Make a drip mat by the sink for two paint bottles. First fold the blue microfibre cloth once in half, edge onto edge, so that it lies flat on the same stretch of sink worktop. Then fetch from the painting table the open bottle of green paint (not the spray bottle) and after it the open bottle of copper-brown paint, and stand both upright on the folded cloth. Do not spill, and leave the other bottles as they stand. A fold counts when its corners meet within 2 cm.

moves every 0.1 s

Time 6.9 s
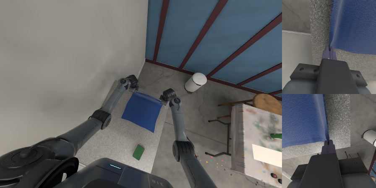C569 R552714312500600500538500592003e557643225 L485713340500600500461500408004e443640265 E517569

hold
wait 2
R496491492505500503500 L497492492504499494500
R492482483509500507500 L493483482509499488500
R487479469510501508500 L487479469510499487500
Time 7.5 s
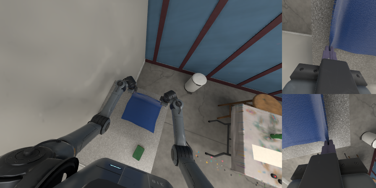C569 R551710310497600505538497592003e554646217 L484711338506600504462506408004e441645255 E517569

R486475466510501507500 L486474466509499488500
R485477462509501505500 L483477463508499489500
R484484458509501504500 L481484459507499491500e508506435
R482492455508501504500 L480493456506499493500
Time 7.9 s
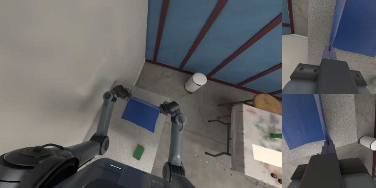C569 R543700292487597521541486590003e542650194 L476700320524595519467526410004e442650228 E517569

R482499455508502503500 L481500455505498495500
R481507457508502501500e525495435 L481507456505499497500
R482514458507501500500e548491439 L482513457503500498500
R482520460507501500500e563485450 L483520459502500499500
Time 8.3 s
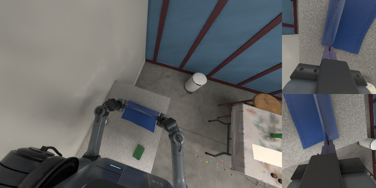C569 R535702273485594532543477587003e551647168 L468703300528593525469533411004e433648204 E517569

R484523463507502499500e563482464 L485523464502500501500
R487522470507502498500e548484479 L487521471501500502500
R492517479506502498500e532489490 L491516480501500503500
R498509490503501498500e515495496 L496509491
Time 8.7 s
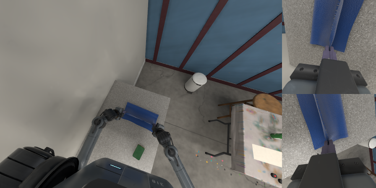C569 R530711260488591541545468584003e572641157 L463712287526593526468534411004e418642192 E517569

R500503496
hold
R500500500501500500500
hold
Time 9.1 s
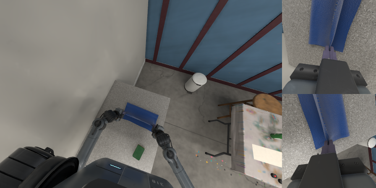C569 R530712259489590541545467583003e573641157 L462712287525593526468534411004e417642192 E517569

hold
R497507490500500498500 L499507494
R495514480499500496500 L498514488
R495515478498501495500 L497515486
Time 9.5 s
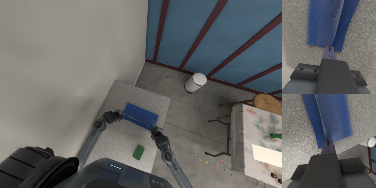C569 R528715255491591541544467584003e575640156 L462715284525593526468534411004e415641191 E517569

R496511484498501496536 L498511489500500500536
R498506492499500497500 L498505495
hold
hold
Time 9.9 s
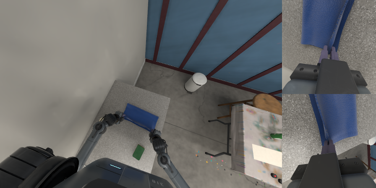C569 R527718250495592539543466584003e575640156 L461718281525593526468534411021e413640189 E517569

hold
hold
hold
hold
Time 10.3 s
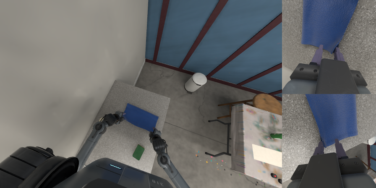C569 R527718250496592539543466584039e575640156 L461718281525593526468534411040e413640189 E517569

R500498500 L500499500
R499489499500500501500 L500490498e502498494
R499479498 L500479498501500501500e502496491
R501471502501500501500 L501470502
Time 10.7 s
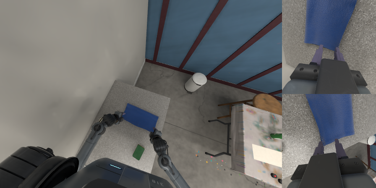C569 R527712250495592539543467584039e576639155 L461712281524593527468534412040e413639187 E517569

R503466510501500502500 L504466510501500501500
R508470521501500502500 L509470521501500502500
R512477529501500502500 L513477530
R514480534e473510504 L514480534500500502500
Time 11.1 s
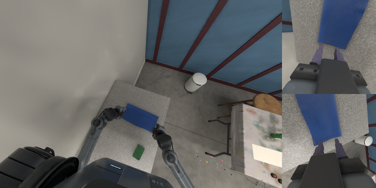C569 R531700260492591541544466583039e576640156 L465700291522593528467534412040e420643192 E517569

R514481533500500502500e462512505 L514482533501501502500
R512485528501500502500e460510506 L512485528501500502500
R510489521501501502500e464508507 L509489521500500502500
R505494511e479504505 L505494511500500502500
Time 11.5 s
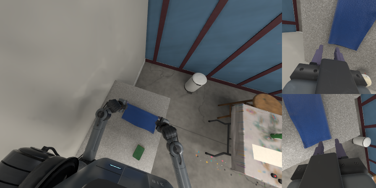C569 R536694271490590542546467583039e559644159 L470694302520594529466534412040e429648203 E517569

Re494501502
hold
L500500500
hold
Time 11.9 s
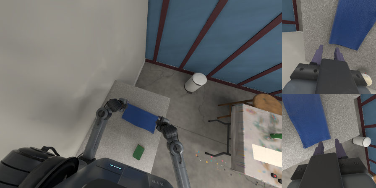C569 R536694271490590542546467583039e557645159 L470694302519594529466534412040e428648205 E517569

E498499
E483493
E454482
E420469
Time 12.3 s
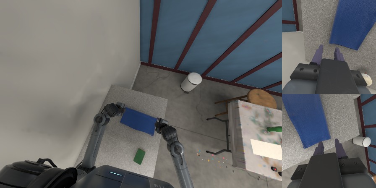C567 R532694274485590540536467587039e566645165 L463694297516594531475534409040e432649196 E510566

E390457
E372449
E368448
E379453
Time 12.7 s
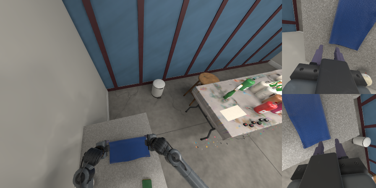C556 R511697280469590529493467594039e590648198 L439697270500594535519534408040e457652166 E484556

E405463
E441477
hold
hold
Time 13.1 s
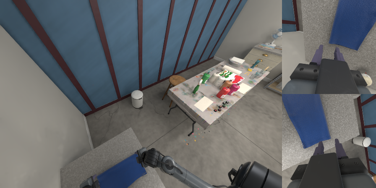C549 R495700279461590517463467587039e597651227 L430700246489594533548534419040e481654153 E464548

hold
hold
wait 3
B501496496
B503488490
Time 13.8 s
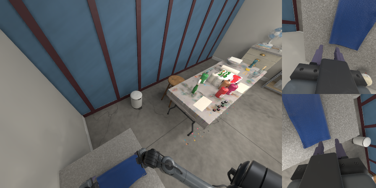C548 R494700278461590517462467586039e597651228 L430700245488594532549534419040e482654153 E464548

B505479482
B508470474
B510462467
L501500501 B512454461
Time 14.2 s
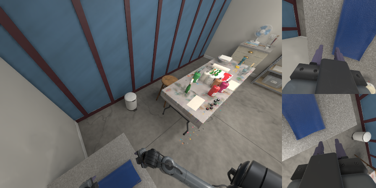C548 R494700279461590517462467586039e597651228 L430700245488594533549534419040e482654153 E464548

B513448456
B513443451
B514439447
B515436445
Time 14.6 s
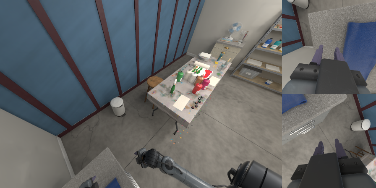C548 R494700279461590517462467586039e597651228 L430700245488594533549534419040e482654153 E464548

B516434443
B515433443
B515434443
B515436445
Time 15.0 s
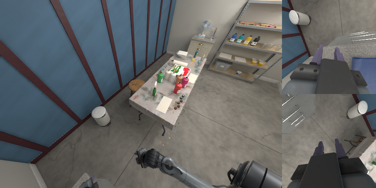C548 R495700279461590517462467586039e596651228 L430700245489594533549534419040e482654153 E464548

B514440448
B513445452
B512450457
B511457463
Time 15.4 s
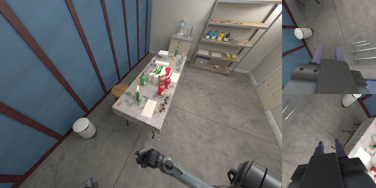C548 R495700279461590517462467586039e596651228 L430700245488594532549534419040e481654152 E464548

B509464469
B507472476
B505481484
B503490491
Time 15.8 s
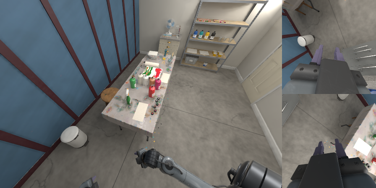C548 R495700279461590517462467586039e597651228 L430700245489594533549534419040e482654153 E464548

B502497497
B503497500
B506493499
B510488498
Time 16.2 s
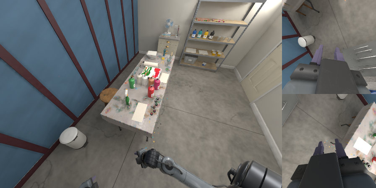C548 R494700278461590517462467586039e597651228 L430700245488594533549534419040e482654153 E464548

B514483497
B518479496
B521476495
B524473495
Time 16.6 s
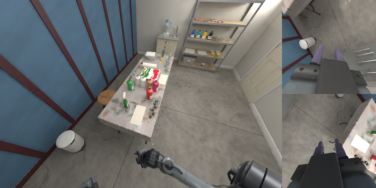C548 R495700279461590517462467586039e597651228 L430700245489594533549534419040e482654153 E464548

B527469494
B529465494
B532462493
B534460493
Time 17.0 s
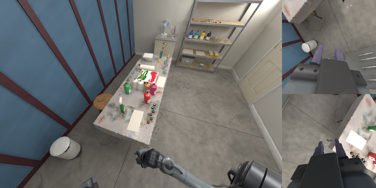C548 R495700278461590517462467586039e597651228 L430700245489594533549534419040e482654153 E464548

B537457492
B539454491
B541452491
B542450491
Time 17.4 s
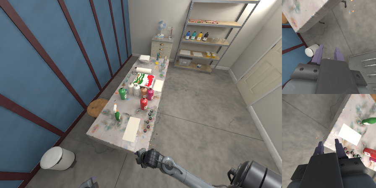C548 R495700279461590517462467586039e597651228 L430700245489594533549534419040e482654153 E464548

B544448491
B544446490
B544445490
B544443490
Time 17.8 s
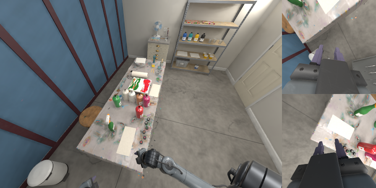C548 R495700279461590517462467586039e597651228 L430700245489594533549534419040e482654153 E464548

B545442490
B546443489
B546443489
B546444490
